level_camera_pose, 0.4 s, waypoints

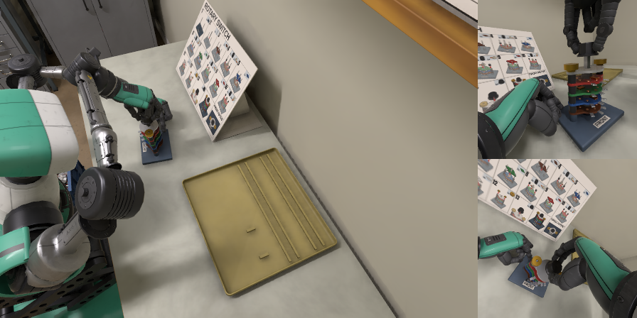R -259 651 611, 0 100 0, 96 0 27, 24, tips 15 26 124, 23 65 125, 6 66 125, -10 42 56, -22 42 51. L -239 778 669, 38 67 -63, -87 49 0, 0, tips 21 -44 80, 18 -48 125, 6 -43 74, -10 -40 67, -22 -39 60. Base. Camera 806, 2 82 58, 100 -2 0
R435663403500600500596500527024t500500500i500500500m500500500r500500500l500500500 L440694417538567437413549500000t500500500i500500500m500500500r500500500l500500500 B500500500

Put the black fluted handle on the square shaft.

R435664403500600500596500527010t500511498i500495499m501494498l501499501 L440694417538568437413549500000t500500501i500501500l500500501
